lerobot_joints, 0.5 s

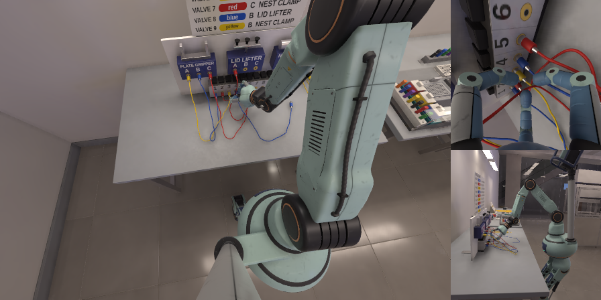R joints 3 32 125 144 37 44, 548 54 62, 70 31 -64, -71 27 -65, 24, tips 0 -20 133, 17 10 133, -17 10 132. Torso joints 285. Base. Head -9 68. Camera 28 201 661, 37 -6 -93, -16 -99 0
{"j1.pos": 3.3, "j2.pos": 32.2, "j3.pos": 125.2, "j4.pos": 144.5, "j5.pos": 37.0, "j6.pos": 44.4, "grip.pos": 17, "thumb_x.pos": 0.0, "thumb_y.pos": -20.0, "thumb_z.pos": 133.0, "index_x.pos": 17.3, "index_y.pos": 9.8, "index_z.pos": 132.5, "middle_x.pos": -17.3, "middle_y.pos": 10.3, "middle_z.pos": 132.4, "t1.pos": 285.4, "forward.pos": 0.0, "left.pos": 0.0, "turn_left.pos": 0.0, "pan.pos": -9.2, "tilt.pos": 68.1}

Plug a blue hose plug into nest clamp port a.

{"j1.pos": 3.7, "j2.pos": 29.4, "j3.pos": 129.3, "j4.pos": 144.9, "j5.pos": 38.1, "j6.pos": 43.5, "grip.pos": 17, "thumb_x.pos": 0.0, "thumb_y.pos": -20.0, "thumb_z.pos": 133.0, "index_x.pos": 16.8, "index_y.pos": 9.3, "index_z.pos": 132.6, "middle_x.pos": -17.1, "middle_y.pos": 10.3, "middle_z.pos": 132.3, "t1.pos": 285.4, "forward.pos": 0.0, "left.pos": 0.0, "turn_left.pos": 0.0, "pan.pos": -9.1, "tilt.pos": 68.1}
